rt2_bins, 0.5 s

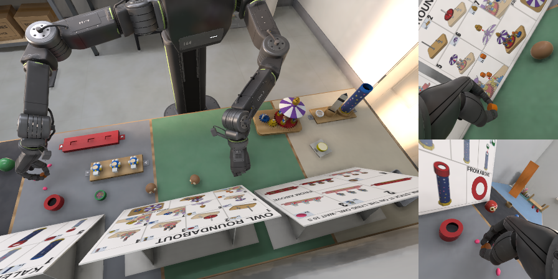R 413 -700 66, 14 2 -99, 16 -99 0, 6, tips 12 29 104, 20 45 104, 4 50 105, -9 35 47, -18 35 42. L 649 -85 47, 8 17 -98, -91 41 0, 4, tips 12 -27 104, 14 -49 105, 6 -38 53, -8 -34 48, -18 -34 44. Base. Camera 841 -294 726, -45 22 -87, 40 92 3

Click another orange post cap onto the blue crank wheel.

0 144 191 153 127 128 166 255 129 130 127 127 126 128 128 126 127 128 128 128 128 128 128 106 155 144 128 128 129 255 129 128 128 128 128 128 128 128 128 128 128 128 128 127 127 128 128 128
